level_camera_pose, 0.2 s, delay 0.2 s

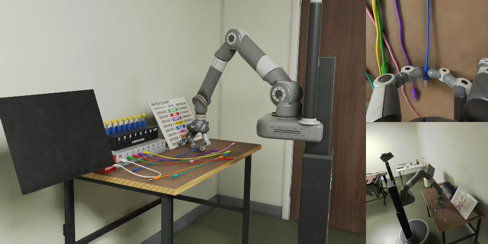R 92 523 2310, -5 100 5, -69 -7 72, 5, tips 0 -17 157, 30 119 162, 0 11 159, -30 119 161. Base. Camera 545, 0 16 99, 100 -1 0
R523631828495600505431493572005t500500500i500500500m500500500r500500500 B500500500

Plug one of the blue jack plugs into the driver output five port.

R523624827495600505431493572000t500516491i500488508m500475483r500488508
